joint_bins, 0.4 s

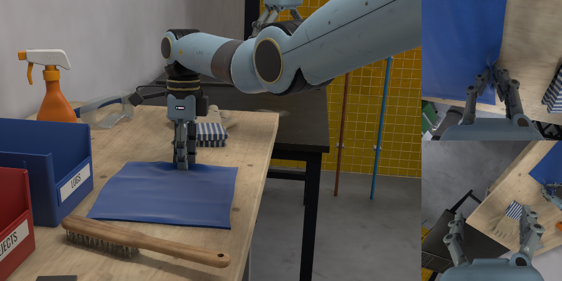R joints 73 -22 35 -7 -109 19, 629 -11 206, 0 0 -100, 0 100 0, 104. L joints 58 -2 32 -5 -94 -129, 626 232 10, -9 7 -99, 76 -65 -11, 4. Torso joints 530. Camera -155 682 398, 78 -52 -35, -55 -83 0

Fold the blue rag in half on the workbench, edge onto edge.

127 128 129 128 127 128 255 100 135 197 144 103 122 0 128
